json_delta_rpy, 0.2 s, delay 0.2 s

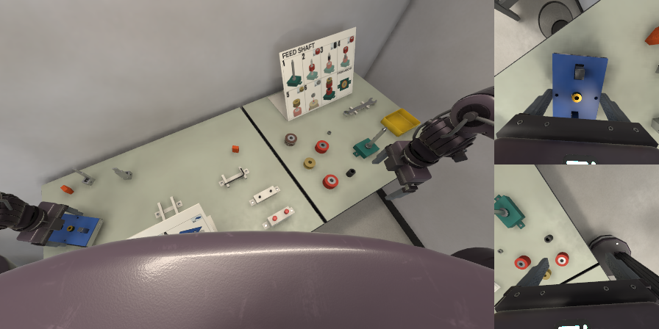R 360 -421 193, 0 0 -100, -100 0 0, 110. L 250 604 48, 0 1 -100, 99 -14 0, 92. Base. Camera 119 0 724, 48 -1 -88, -1 -100 0

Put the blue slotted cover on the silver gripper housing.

{"right": {"position": {"x": -0.1, "y": -0.4, "z": -0.1}}, "left": {"position": {"x": 0.1, "y": -0.2, "z": -0.4}, "grip": 0.74}}
